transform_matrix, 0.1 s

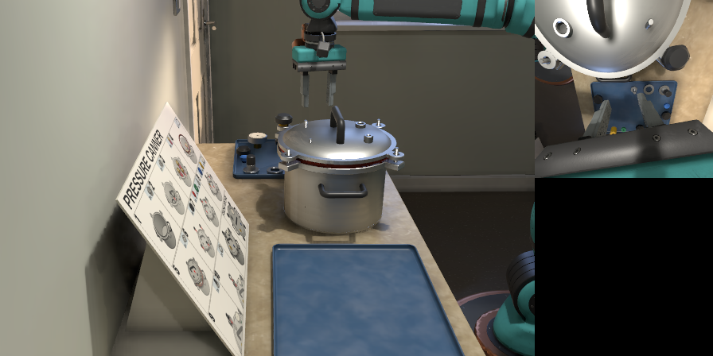R 586 -162 1062, 0 0 -100, 99 14 0, 47. Camera 820 1115 1439, -9 -91 -40, -100 9 0
matrix: -0.140 0.990 0.000 0.586 0.990 0.140 0.002 -0.162 0.002 0.001 -1.000 1.062; gripper: 0.047

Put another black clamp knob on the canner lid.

matrix: -0.363 0.932 0.000 0.562 0.932 0.363 -0.002 -0.178 -0.002 0.000 -1.000 1.046
